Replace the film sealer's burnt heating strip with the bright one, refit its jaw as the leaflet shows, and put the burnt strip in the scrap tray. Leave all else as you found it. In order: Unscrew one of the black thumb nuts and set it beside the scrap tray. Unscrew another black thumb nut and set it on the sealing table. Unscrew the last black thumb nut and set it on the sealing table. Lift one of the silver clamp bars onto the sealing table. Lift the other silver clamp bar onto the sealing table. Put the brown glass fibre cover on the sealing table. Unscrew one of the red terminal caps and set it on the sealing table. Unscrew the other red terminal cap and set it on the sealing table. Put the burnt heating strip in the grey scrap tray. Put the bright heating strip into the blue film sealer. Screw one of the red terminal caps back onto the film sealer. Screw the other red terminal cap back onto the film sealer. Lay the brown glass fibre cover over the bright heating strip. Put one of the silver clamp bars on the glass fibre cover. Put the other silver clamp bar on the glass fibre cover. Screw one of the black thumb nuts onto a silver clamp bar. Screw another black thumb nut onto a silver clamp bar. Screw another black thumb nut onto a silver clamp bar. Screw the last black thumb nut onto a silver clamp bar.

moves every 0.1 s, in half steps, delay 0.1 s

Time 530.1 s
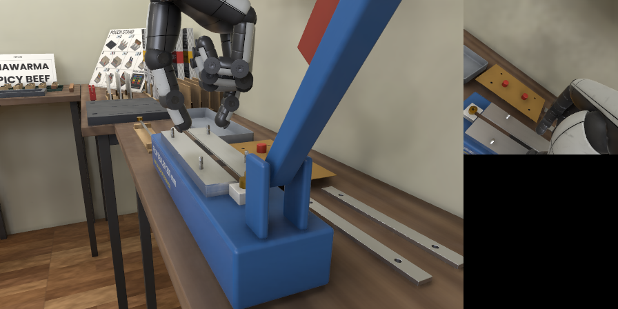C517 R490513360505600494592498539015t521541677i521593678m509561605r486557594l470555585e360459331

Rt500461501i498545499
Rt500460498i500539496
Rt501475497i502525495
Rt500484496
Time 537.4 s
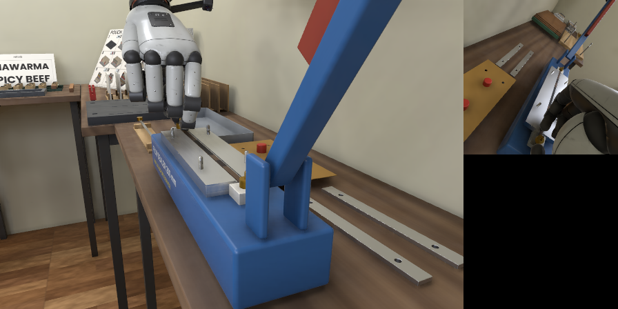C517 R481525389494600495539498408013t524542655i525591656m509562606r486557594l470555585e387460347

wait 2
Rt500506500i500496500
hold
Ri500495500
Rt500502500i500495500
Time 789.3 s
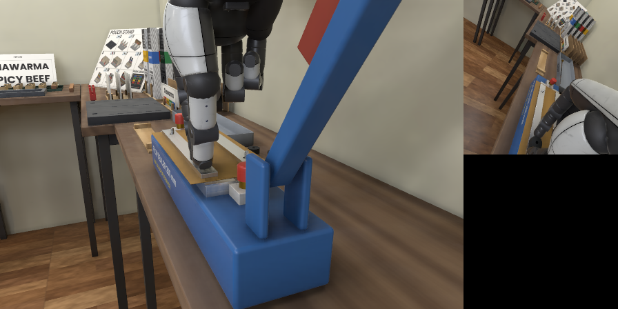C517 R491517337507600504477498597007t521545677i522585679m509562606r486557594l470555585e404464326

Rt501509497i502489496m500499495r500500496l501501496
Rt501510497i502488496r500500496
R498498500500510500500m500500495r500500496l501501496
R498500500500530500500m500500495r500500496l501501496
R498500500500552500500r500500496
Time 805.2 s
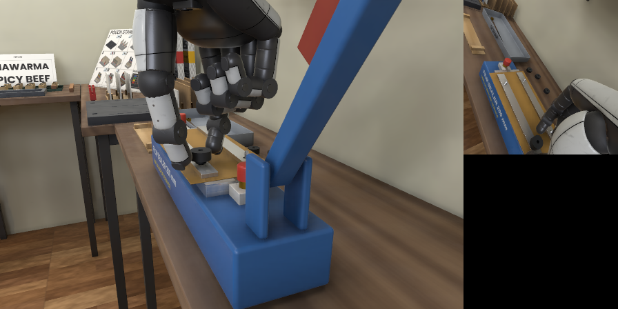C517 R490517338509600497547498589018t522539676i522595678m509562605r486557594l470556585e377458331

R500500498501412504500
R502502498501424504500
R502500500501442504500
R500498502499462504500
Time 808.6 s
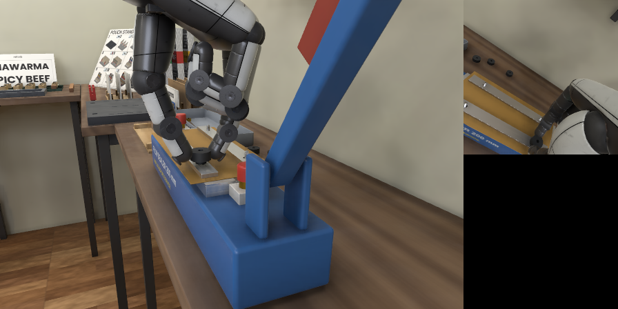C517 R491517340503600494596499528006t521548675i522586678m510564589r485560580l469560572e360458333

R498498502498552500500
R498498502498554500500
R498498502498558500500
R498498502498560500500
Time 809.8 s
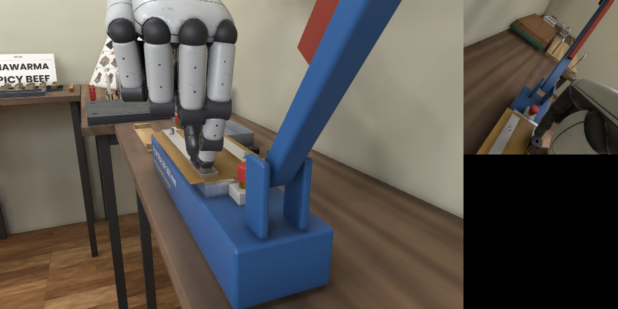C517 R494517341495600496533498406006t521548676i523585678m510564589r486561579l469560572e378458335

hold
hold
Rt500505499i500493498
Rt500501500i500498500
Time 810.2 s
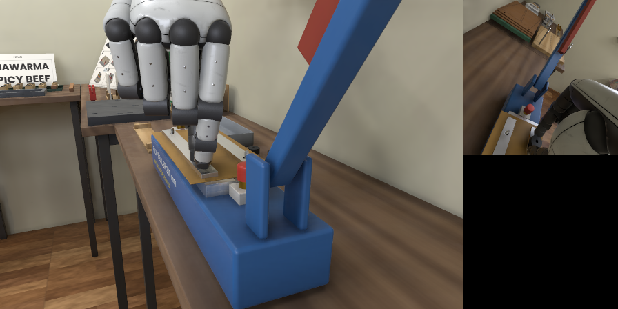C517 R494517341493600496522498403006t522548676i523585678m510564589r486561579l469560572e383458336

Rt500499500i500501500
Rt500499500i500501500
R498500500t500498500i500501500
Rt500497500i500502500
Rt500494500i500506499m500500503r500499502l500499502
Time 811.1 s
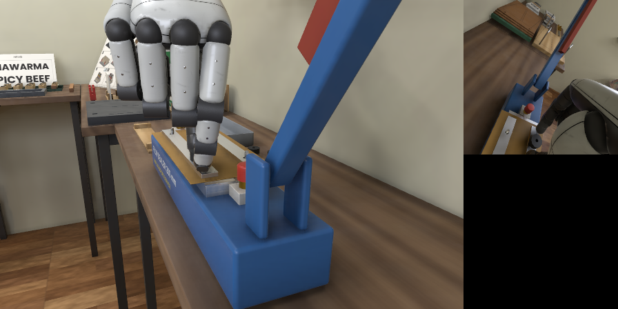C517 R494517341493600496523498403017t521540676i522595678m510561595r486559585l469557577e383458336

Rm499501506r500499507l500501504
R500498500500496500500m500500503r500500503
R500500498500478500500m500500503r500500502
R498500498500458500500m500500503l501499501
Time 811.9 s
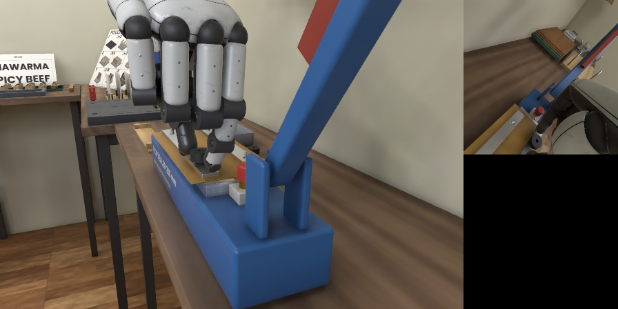C517 R493517341494600493564499423017t521539676i522595678m509562605r486557594l470556583e370458332

R496498499503424496500
R498496498503436496500
R498496498503440496500
R498498498503444496500
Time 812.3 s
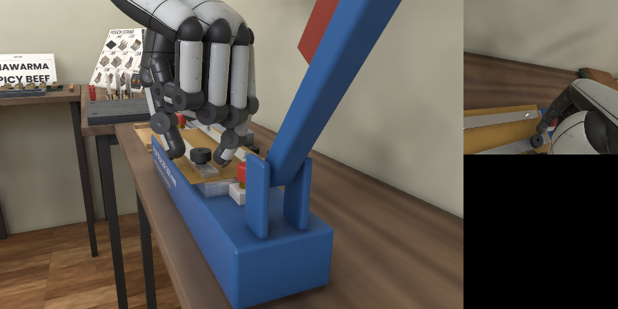C517 R492517341498600492596500472017t521539676i522595678m509562605r486557594l470555584e358459331

R500498498503446496500
R500498498502446498500
R501498496502446498500
R502500498502446498500
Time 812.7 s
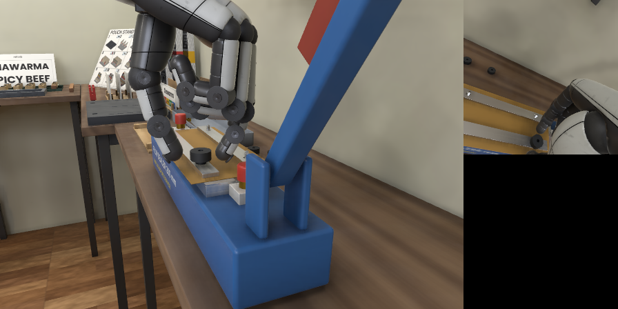C517 R491517341502600492599499513017t521539676i522595678m509562605r486557594l470555584e357459333

R500500500502446498500
R500500500502444500500
R500498498502438500500
R502500498502434500500
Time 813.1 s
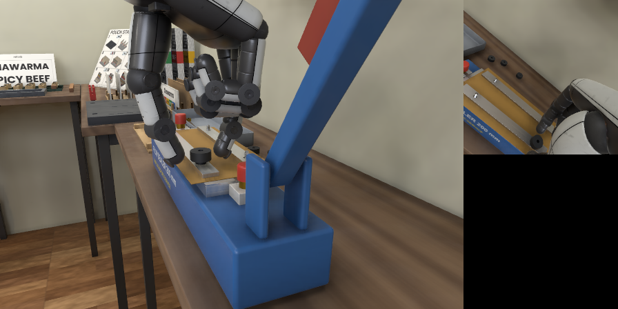C517 R490517340506600494585498552017t521539676i522595678m509562605r486557594l470555584e364458333

R500500498502428502500
R500500498502422502500
R500500500502416502500
R500500500501414504500
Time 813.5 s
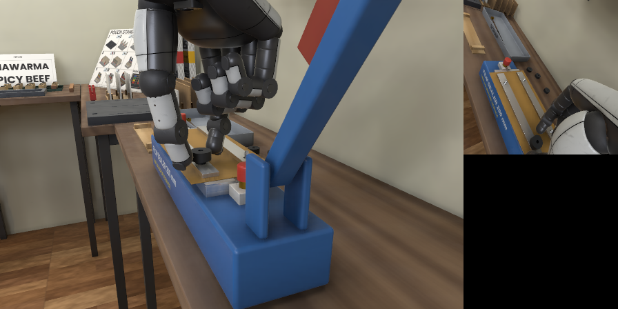C517 R490517338509600497547498589017t521539676i522595678m509562605r486557594l470555584e380458331

R500500500501416504500
R502500500501430504500
R502500500501452506500
R500500500501474506500
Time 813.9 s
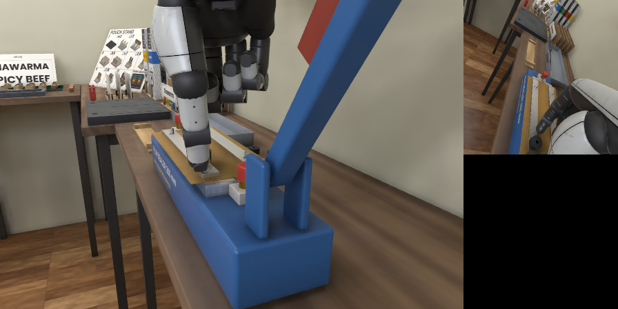C517 R491517337510600503488499599017t521539676i522595678m509562605r486557594l470555584e399462327

hold
hold
hold
Rt500504500i500495500
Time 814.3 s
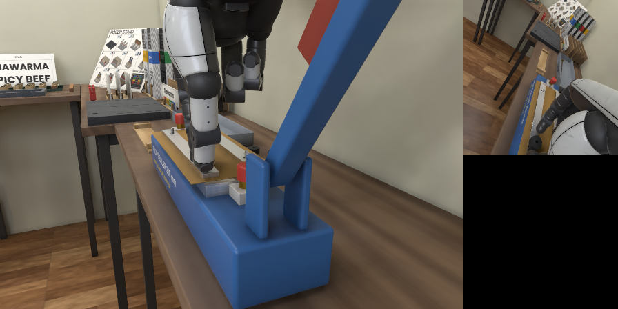C517 R491517337507600504477498597017t521539676i522595678m509562605r486557594l470555584e404464326

hold
Ri500495500
Rt500503500i500495500
Rt500503500i500495500
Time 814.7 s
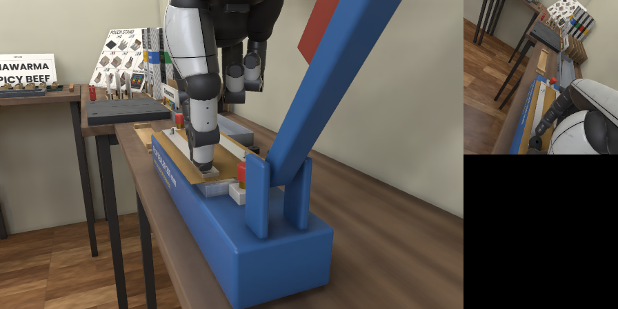C517 R491517337506600504477498597012t522543676i522590678m509562605r486557594l470555584e404464326

Rt500503500i501494500
Rt499503500i500497500
Rt499500500
Rt500503499i500494498m500500499r500500499l501500499
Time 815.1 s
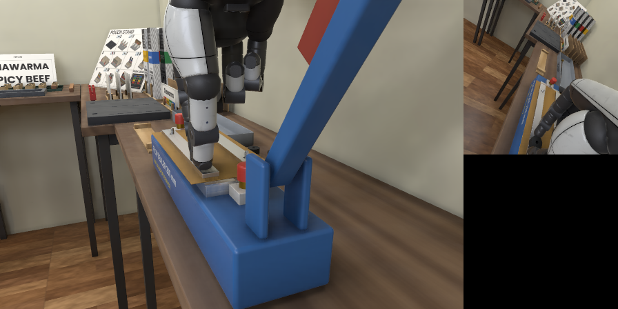C517 R491517337506600504477498597007t521545677i522586679m509562605r486557594l470555584e404464326

Rt501507498i502491497m500500495r500500496l501501496
Rt501509498i502489497
Rm500500495r500500496l501501496
R498498500500512500500m500500496r500500496l501501497
R498500500498532500500m500500496r500500496l501501497
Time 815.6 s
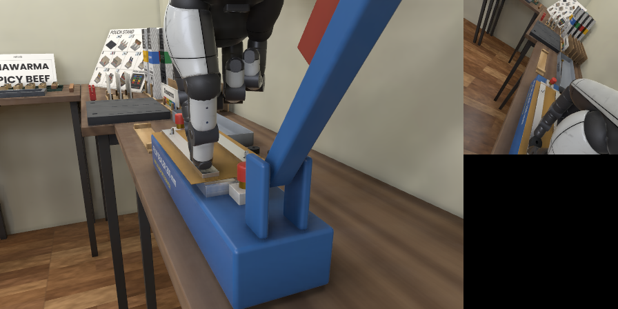C517 R492517337506600504478498598005t522546676i523584678m509562599r486557589l470557579e404464326

R498500498498554498500m500500496r500501496l500501497
R498498498500574498500i501491497m500500496r500501496l500501497
R496498497500584498500m500500496r500501496l500501497
R496500499501586496500m500500496r500501496l500501497
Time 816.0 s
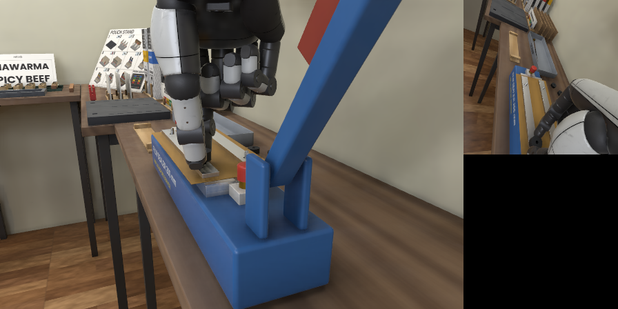C517 R491517338506600500523499597005t521547676i523584678m509562594r486558584l470558575e393460328

R496500499499582496500t502508498i501490497m500501496
R496500499499578496500r499502498l500501499
R498500500499572496500
R496500499499566496500
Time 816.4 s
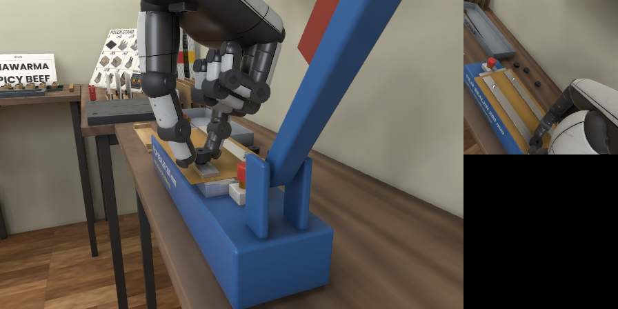C517 R491517339504600496573499568006t521547676i522585678m509563590r486559580l469559573e374458332

R496500499499562496500m500501499r500502499
R496500499498558498500
R496500501498554498500
R498502502496554497500
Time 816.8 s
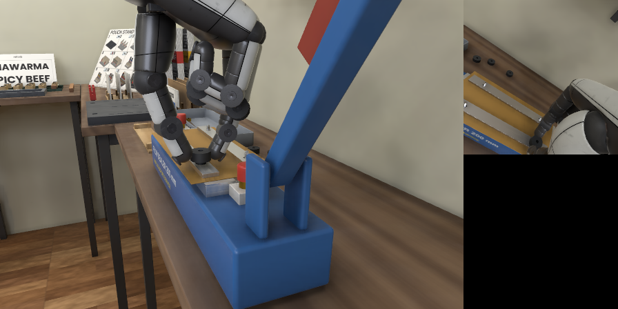C517 R491517340503600494596499528006t522547676i522585678m509564589r486561580l469560572e361458334

R498502502498554500500
R498502502498554500500
R498502502498554500500
R498502502498558500500
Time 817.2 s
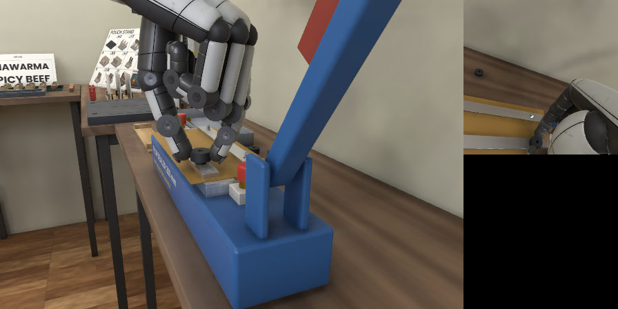C517 R492517341501600493599498488006t522547676i522585678m509564589r486561580l469560572e356459332

R498502500498560502500
R498500502498568502500
R498500502498580502500
R500502500498588502500
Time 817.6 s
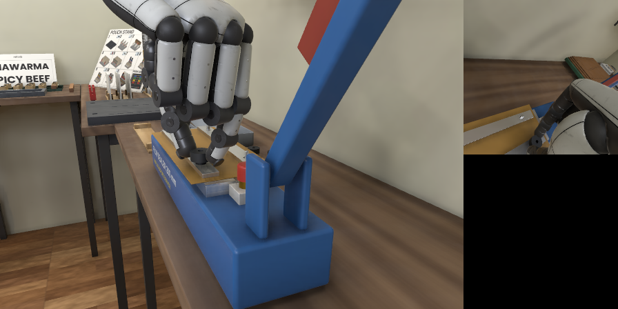C517 R493517341498600494582498443006t522548676i522585678m509564589r486561580l469560572e360458330

R500502502499590504500
R500502502499580504500
R500502502497562504500
R500502500499538504500
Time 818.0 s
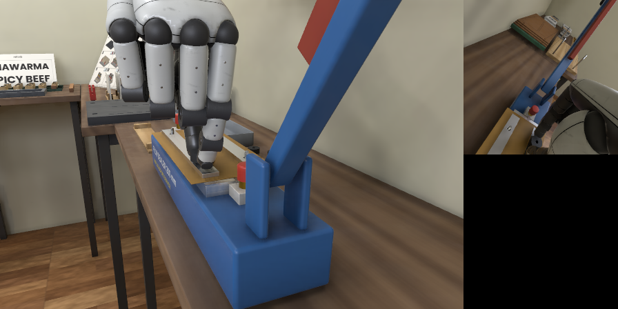C517 R494517340495600496533498406006t522547676i522585678m509564589r486561580l469560572e377458334

R500502500499514504500
hold
R498500502500500502500
hold
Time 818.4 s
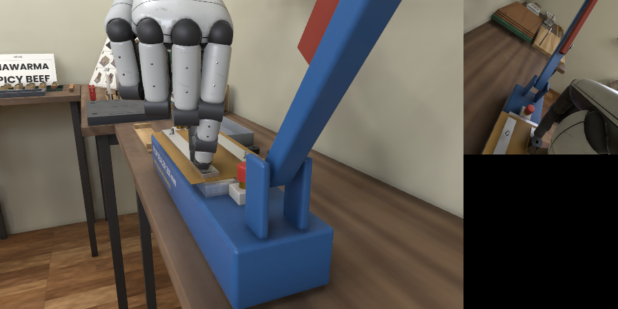C517 R494517340493600496523498403006t522547676i522585678m509564589r486561580l469560572e383458336

Rt501503499i501495499
Rt499500500i500499500
Rt500499500i500501500
Rt500498500i500501500
Rt500497500i500502500
Rt500496500i499503500
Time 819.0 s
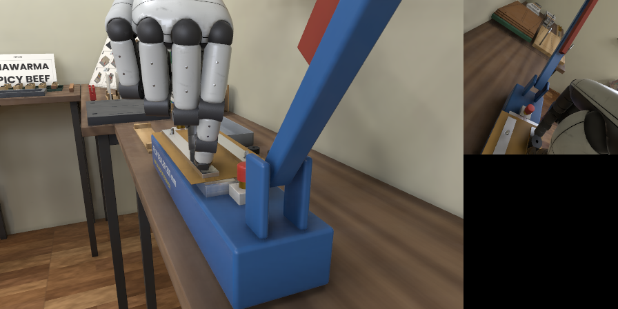C517 R494517341493600496523498403009t522545676i522587679m509564589r486561580l469560572e383458337

Rt500494500i499509499m500501504r500500504l500500503
Rt500496500i499510499m500498509r500499506l501497507
Rm500495509r500495507l500498505
Ri499504500m499498508r500497507l501497507
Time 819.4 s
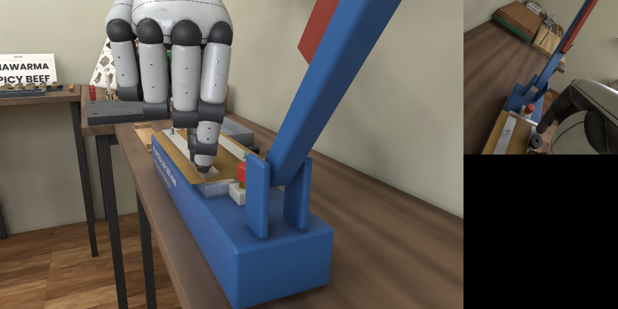C517 R494517341493600496523498403019t521539676i521596678m510563596r486560585l469557578e383458337

Rt500502500i500501500m499500508r500498508l501498506
Rt501510498i501491498m500501503r500500503l501499503
R500498498500488500500t502520495i503480495m500501498r500501497l500501497
R500498498500470500500t502528491i504472492m500500495r500500496l501501496
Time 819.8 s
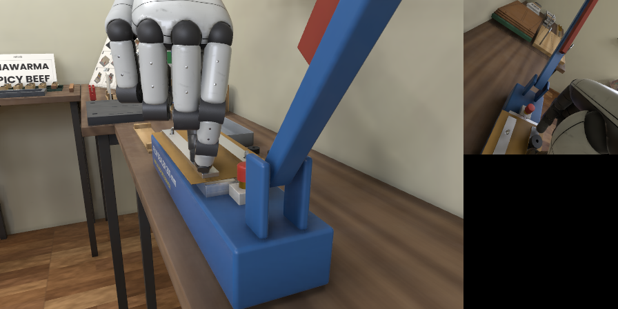C517 R494517341493600496524498403010t522546675i522592676m509561603r486557592l470556583e383458337

R498498498500446498500t502521493i503482495m500500495r500500496l501501496
R498498498500422498500t501514496i501490498m500500496r500501496l501501497
R498498498500412498500t501506499i500498500m500500496r500501496l500501497
R498498498502408498500t500499500i499505501m500500496r500501496l500501497
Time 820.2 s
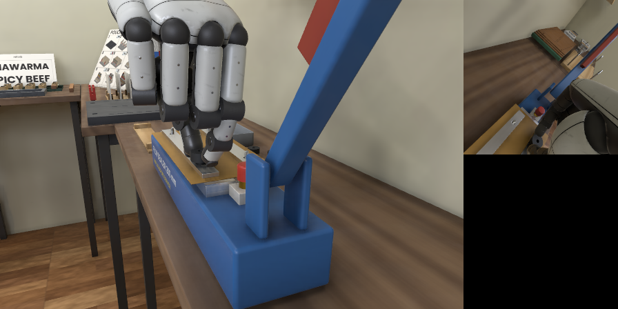C517 R493517341494600493565499424004t522549675i523586676m509562596r486558586l470557578e372458333

R498500498502418498500t499496501i499507502m500500496r499501496l500501497
R498500498503430496500i499506501m500501498r499502498
R498498498503438496500t499491501i499503501m500501508r500500507l500499506
R498496498503442496500t499493501r500500508l501498506
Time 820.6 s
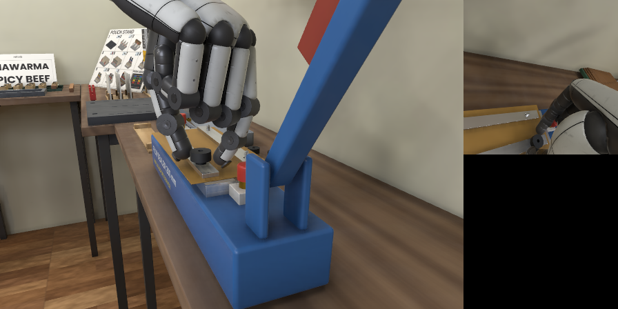C517 R492518341498600492596500472012t522545676i522593678m509562593r486559582l470558575e359458331

R498496498503444496500r500499506l500499504
R500496498503446496500t500499500m499500503r500500503l500500502
R500498498502446498500m499500503r500500503l500500502
R500500500502444498500m500500503r500500503l500500502
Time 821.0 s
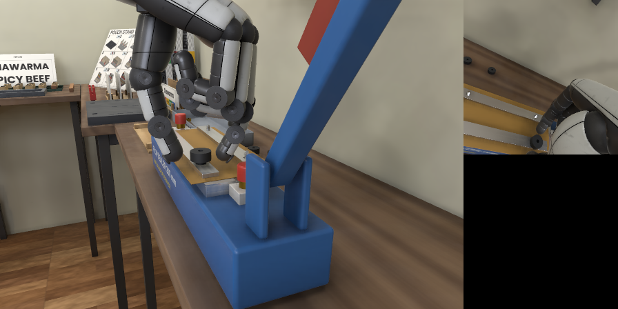C517 R491517340502600492599499514018t521539677i522594678m509562601r486558591l469557581e357459333

R500500500502444498500m500500503r500499502l500500502
R500498500502444498500l500499502
R500498498502440500500m500500502r500499501
R500500498502436500500l501499501
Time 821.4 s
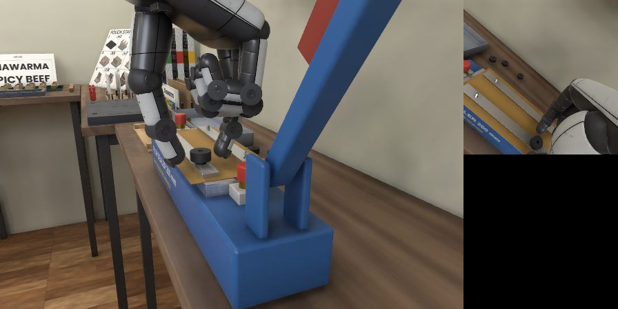C517 R490517340506600494585498553018t521539676i522594678m509562605r486558593l469556584e364458334

R500502498502432502500
R500500500502426502500
R500500500502418502500
R500500498502414502500
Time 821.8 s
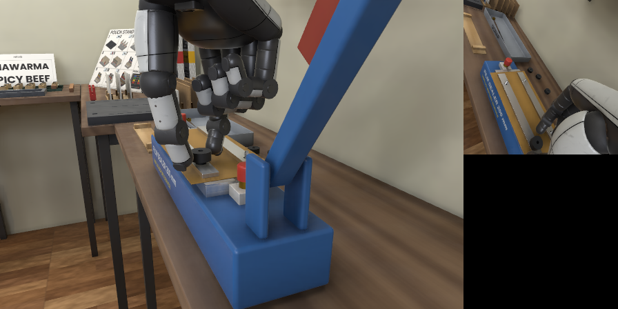C517 R490517339509600497545498589018t521539676i522594678m509562605r486557594l470555585e378458331

R500500498501414504500
R500500500501424506500
R500502500501442506500
R500500500501464504500
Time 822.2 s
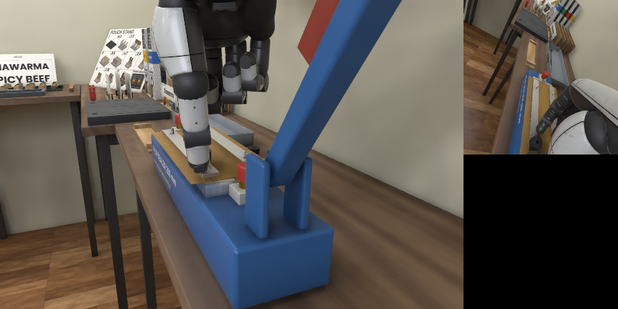C517 R491517337509600503488499599018t521539676i522594678m509562605r486557594l470555585e397462327

hold
hold
Ri500499500
Rt500504500i500495500
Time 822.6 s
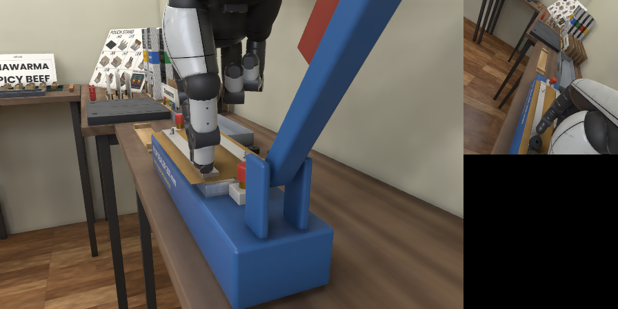C517 R491517337507600504478498597018t521539676i522594678m509562605r486557594l470555585e403464326

hold
Rt500504500i500494500
Rt500504500i500494500
Ri501494500
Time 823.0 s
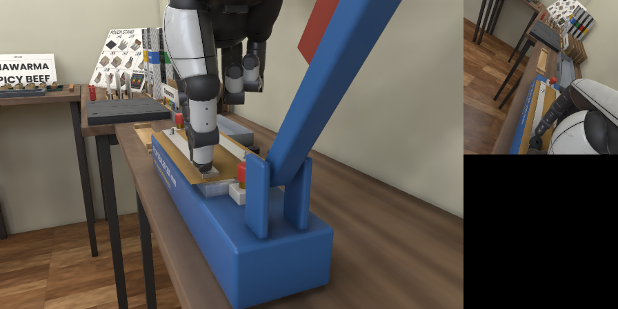C517 R491517337507600504478498597010t521543676i522588678m509562606r486557594l470555585e403464326

Rt500504500i501497500
R498500500t500501500i500500499
Rt500503499i500494498m500500499r500500499
Rt500506498i501490497m500500496r500500496l500501497
Rt501509497i502488497m500499495l501500496
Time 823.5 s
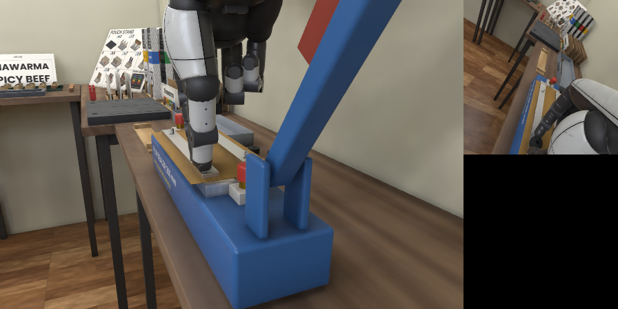C517 R491517337507600504478498597007t522546677i522586678m509562606r486557594l470555585e403464326

R498498498500514500500m500500495r500500496l501501496
R498498498500532500500m500500495r500500496l501501496
R498498498498556500500m500500496r500500496
R498500498498576498500t502508498m500500496r500501496l500501497
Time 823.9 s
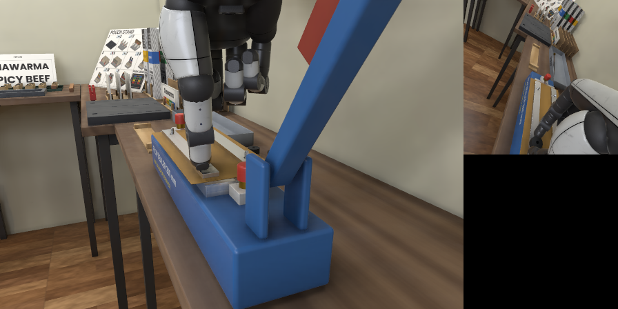C517 R491517338506600503494498600005t521546676i523584678m509562598r486557588l471557579e401463326

R498500498499584496500m500500496r500501496l500501497
R497500495499586496500m500500496r500501496l500501497
R496500497499582496500m500500496r499501496l500501497
R496500497499576496500t503508498m500500496l500501497
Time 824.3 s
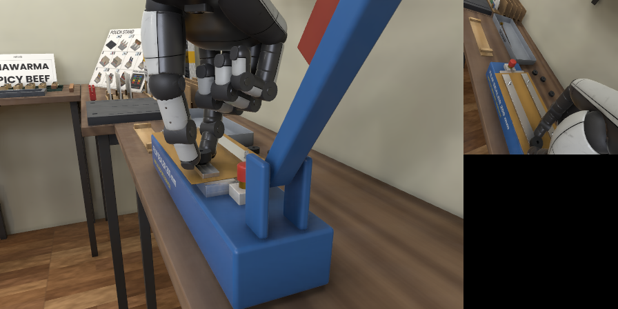C517 R491517339505600498553499585005t520547676i523584678m509562593r486558583l470558575e382458330

R496500497499572496500m500501497r499502498
R496500499499566496500
R496500499499560496500
R496500499496558497500m500501499r500502499
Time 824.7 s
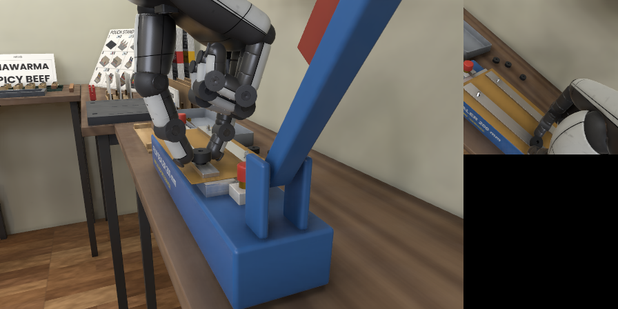C517 R491517340504600495588499547006t521547676i523585678m510563590r486560580l469559572e366458333

R496498499496556499500
R496498499498554500500
R498500500498554498500
R498500500498554498500
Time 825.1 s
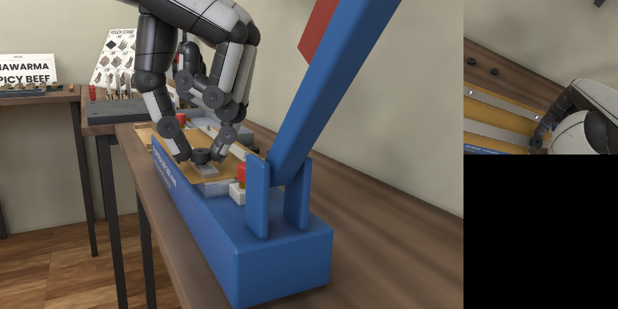C517 R491517340502600494600499508006t521547676i523585678m510564589r486561580l469559572e358459333

R498500502498556500500
R498500502498558502500
R498500500498560502500
R498500500498570502500
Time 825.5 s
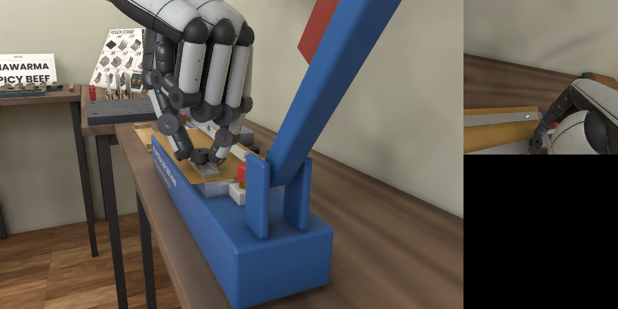C517 R492517341499600493594498466006t522547676i523585678m510564589r486561580l469559572e357459331

R498498500498580502500
R498500502498588502500
R500500502498592502500
R500500502497580504500
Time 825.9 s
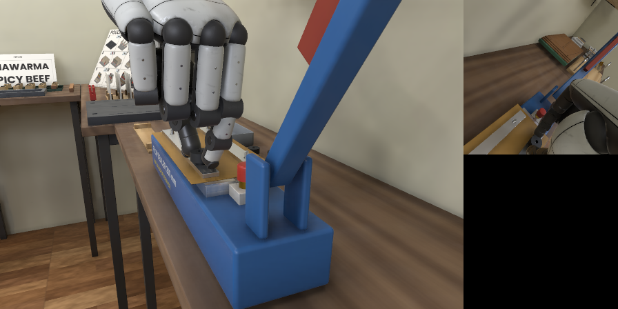C517 R493517341496600495558498418006t522547676i523585678m510564589r486561580l469559572e368458331

R500500502499560504500
R500500502499536504500
hold
hold
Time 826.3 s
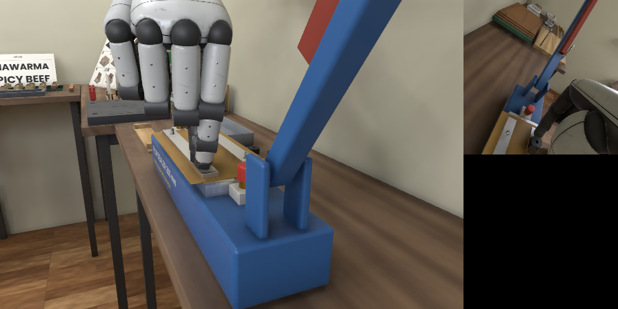C517 R494517340494600496523498403006t522547676i523584678m510564589r486561580l469559572e382458336

Rt502507498i501490497l500501500
Rt501503500i500496499l500501500
Rt500499500i500501500l500499500
Rt500499500l500499500
Rt500498500i500501500
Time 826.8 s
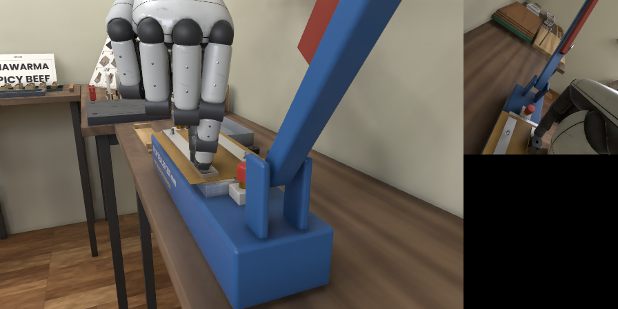C517 R494517341493600496523498403008t521546676i522586679m510564589r486561579l469559572e383458337

Rt500498500i500502500l501500500
R498500500t500496500i499504500
Rt500494500i499509499m500497505r500497504l501498505
Rt500496500i499509499m500499505r500498505
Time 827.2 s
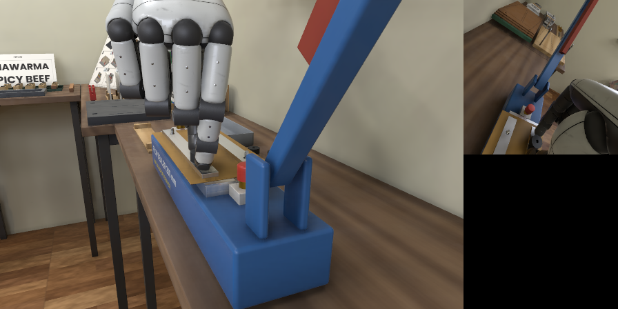C517 R494517341493600496523498403013t521542676i522588678m510564589r486561580l469559572e383458337

Ri499508500m499499510r500497509l501498508
Ri499503500m499500507r500500506
Ri500499500m500500504r500500505l500500504
Ri500496500m500500503r500500503l500500502
